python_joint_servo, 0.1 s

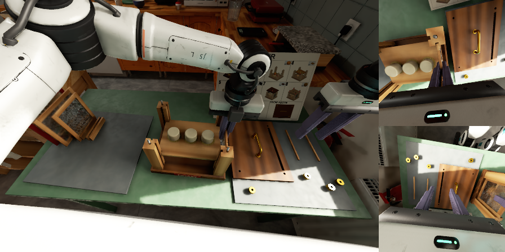R joints 86 67 -76 111 92 -99 41, 414 -329 197, 0 0 -100, -4 100 0, 50. L joints 103 -4 -106 79 -74 76 79, 422 -82 146, 0 0 -100, -1 -100 0, 5. Torso joints 405. Base. Head 6 53. Camera 143 8 546, 60 6 -79, 10 -99 0
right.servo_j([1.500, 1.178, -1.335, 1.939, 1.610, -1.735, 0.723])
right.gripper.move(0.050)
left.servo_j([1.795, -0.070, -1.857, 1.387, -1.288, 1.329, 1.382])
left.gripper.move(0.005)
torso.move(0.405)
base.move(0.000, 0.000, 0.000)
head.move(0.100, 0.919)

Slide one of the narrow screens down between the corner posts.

right.servo_j([1.502, 1.179, -1.334, 1.939, 1.611, -1.736, 0.722])
left.servo_j([1.797, -0.073, -1.849, 1.374, -1.279, 1.340, 1.373])
left.gripper.move(0.000)
head.move(0.099, 0.919)
